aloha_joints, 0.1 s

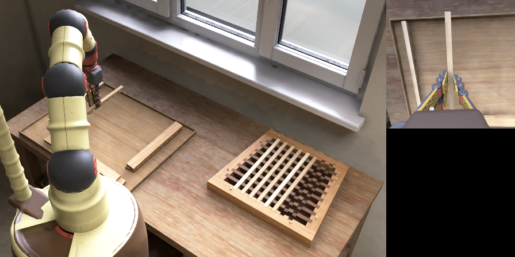R joints -43 42 29 65 0 44 44, 542 478 83, 0 0 -100, -2 -100 0, 13. Torso joints 259. Base. Camera -485 -761 1388, 59 43 -68, 58 -81 0
[-0.749, 0.727, 0.503, 1.139, 0.005, 0.762, 0.769, 0.10, 0.259, 0.000, 0.000, 0.000]

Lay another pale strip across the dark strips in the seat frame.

[-0.706, 0.658, 0.521, 1.201, 0.007, 0.756, 0.726, 0.07, 0.259, 0.000, 0.000, 0.000]
